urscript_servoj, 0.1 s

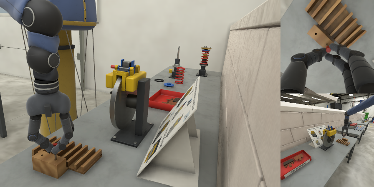R joints 76 49 -104 59 -66 7 45, 836 -607 107, -3 5 -100, 55 83 2, 0, tips 0 -11 176, 15 15 179, -15 3 175. Torso joints 887. Base. Camera 1348 -891 463, -56 77 -31, 80 60 6
servoj([1.3301, 0.8555, -1.8081, 1.0233, -1.1451, 0.1222, 0.7886])
rq_move(255)
set_thumb([0.000, -0.011, 0.176])
set_index([0.015, 0.015, 0.179])
set_middle([-0.015, 0.003, 0.175])
set_torso([0.887])
set_base([0.000, 0.000, 0.0000])

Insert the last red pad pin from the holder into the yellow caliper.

servoj([1.3730, 0.8742, -1.8265, 1.0630, -1.1660, 0.1276, 0.8078])
set_thumb([0.000, 0.001, 0.170])
set_index([0.015, 0.001, 0.174])
set_middle([-0.015, 0.002, 0.174])
set_torso([0.886])
set_base([0.000, 0.000, 0.0004])
